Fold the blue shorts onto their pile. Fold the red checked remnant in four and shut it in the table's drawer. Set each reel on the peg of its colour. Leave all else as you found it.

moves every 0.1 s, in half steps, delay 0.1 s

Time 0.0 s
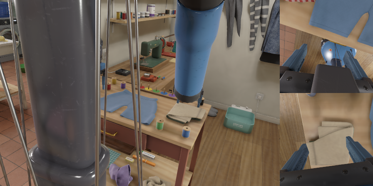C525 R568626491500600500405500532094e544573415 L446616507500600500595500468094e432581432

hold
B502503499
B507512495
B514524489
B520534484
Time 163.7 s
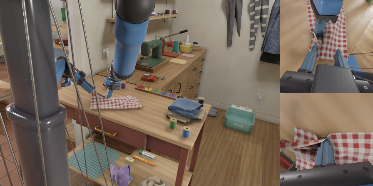C525 R457651538474596489585528545000e484576468 L436633531575565494505485401046e399597455

L500492506507516486500
L500494506507514487500
L499494504507510487500
L499494504505508491500
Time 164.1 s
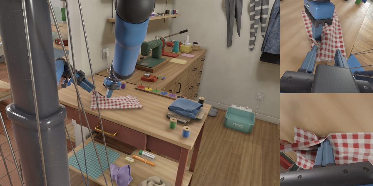C525 R457651538474596489585528545000e484576468 L436632532581557489492491401046e398597460

L499496504502506494500
L499498502501504496500
hold
hold
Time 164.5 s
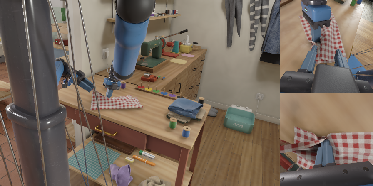C525 R457651538474596489585528545000e484576468 L436631532584553486487494401046e398597462

hold
L496496501
L494492500
L492488499
L491490497
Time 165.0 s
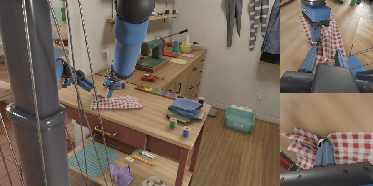C525 R457651538474596489585528545000e484575468 L436630532584553486487495401046e398597462

L492492497
L496492499
hold
hold
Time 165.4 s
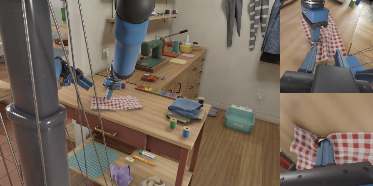C525 R457651538475596489585528545000e484575468 L434628531584553486487495401046e398597461

hold
hold
hold
hold
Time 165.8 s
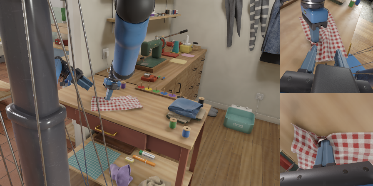C525 R457651538475596489585528545000e484575468 L434628531584553486487495401046e398597461

hold
R503504499 L501502504497494501490
R503498499 L500502506494490504500
R504490499 L499500504494488504500
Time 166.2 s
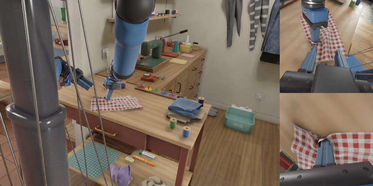C525 R457651538475596489585528545000e484576468 L434628532584553487489494401046e398597461

R504482499 L499500504494486504500
R503478499 L499500504494482506500
R503478499 L499500504493480508500
R502480501 L498500506490478509500
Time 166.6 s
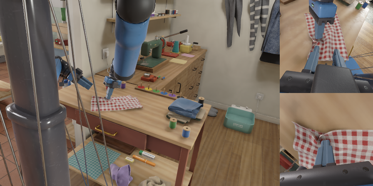C525 R458648538475596489585527545000e485577467 L434628533583556494500489401036e399597458

R504484501 L498500506490478509500
R505486504 L497502508490476509500
R507488505 L499502508490474509500
R510488508503502499500 L498502506488474509500
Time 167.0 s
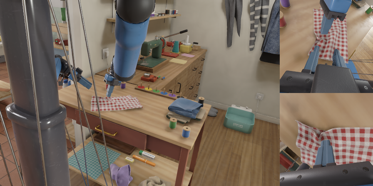C525 R458644539475596489585527545000e485577466 L433628534579562503518482403036e399597453

R516488510503502497500 L496502505488472509500
R518490510504502495500 L495502507488470511500
R521490514506502496500 L497502508487470512500
R524490515506502496500 L497502508487470512500
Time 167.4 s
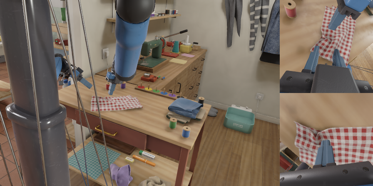C525 R462641541477597492586525544000e486577467 L433629536572568514540476411036e400597449

R526490516506502494500 L495502507488470511500
R527490518508502494500 L494502504488470511500
R527492518508504494500 L494502504487468512500
R529492519509504493500 L495500507487468512500
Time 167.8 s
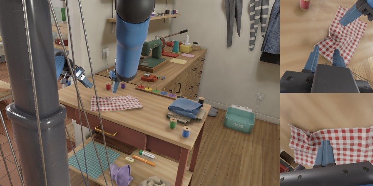C525 R467639544480598497588519544000e488577467 L432630537561576522561472426036e399596445

R531490521509502493500 L495502507488470511500
R531492521507502492500 L494502504488470511500
R531492521506504494500 L494502504486470510500
R531492521508504494500 L494502504485470512500
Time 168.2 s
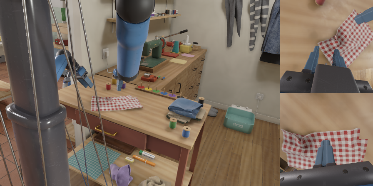C525 R475637549486599504590511542000e489577467 L430630539547584528581472448036e397596444

R529492519509504493500 L494502504487470512500
R527494518509504493500 L494500504490472511500
R526494518506502494500 L495500502490474509500
R524494515506502494500 L495500502488474509500
